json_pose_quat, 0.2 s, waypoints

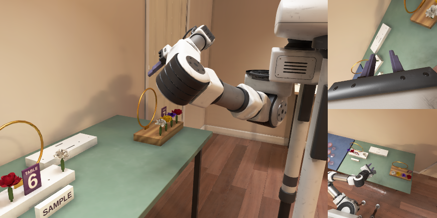R 628 -74 1187, 77 -8 -64, -53 -64 -56, 36. Base. Camera 254 848 1342, 33 -90 -27, -94 -35 2
{"arm": {"position": [0.628, -0.074, 1.187], "rotation": [0.146, -0.813, 0.397, -0.400], "gripper": 0.036}, "base": [0.000, 0.000, 0.000]}

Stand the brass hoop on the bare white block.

{"arm": {"position": [0.644, -0.124, 1.174], "rotation": [0.168, -0.789, 0.449, -0.385]}}
